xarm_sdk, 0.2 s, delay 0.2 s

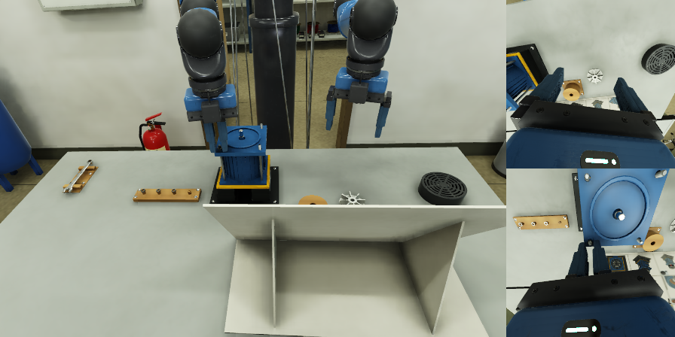R 519 -124 171, 0 0 -100, -13 99 0, 14. L 460 171 169, 0 0 -100, 34 94 0, 94. Camera 1042 -4 525, -78 -7 -63, -5 100 -6
right.set_servo_cartesian([519.3, -124.4, 170.7, 179.9, 0.1, -172.5])
right.set_gripper_position(127)
left.set_servo_cartesian([459.6, 171.0, 169.0, -179.9, 0.0, 160.3])
left.set_gripper_position(850)

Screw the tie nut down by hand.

right.set_servo_cartesian([518.3, -121.2, 171.1, 179.9, 0.1, -149.9])
